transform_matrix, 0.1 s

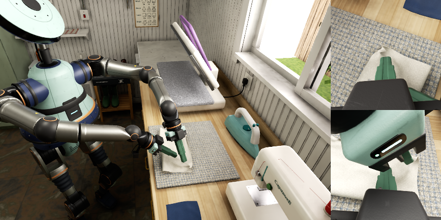R 627 141 944, 50 56 -67, 74 -67 -1, 0. L 679 139 953, 50 -17 -85, -32 -95 0, 0. Camera 988 -422 1662, -48 66 -58, 80 59 1
right matrix: 0.453 0.740 0.497 0.627 0.489 -0.672 0.555 0.141 0.745 -0.008 -0.667 0.944; gripper: 0.000
left matrix: 0.807 -0.320 0.496 0.679 -0.272 -0.947 -0.168 0.139 0.523 0.001 -0.852 0.953; gripper: 0.000

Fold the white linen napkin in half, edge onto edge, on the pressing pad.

right matrix: 0.452 0.740 0.497 0.626 0.489 -0.672 0.556 0.144 0.746 -0.009 -0.666 0.928
left matrix: 0.808 -0.320 0.495 0.678 -0.272 -0.948 -0.167 0.138 0.523 0.000 -0.852 0.935
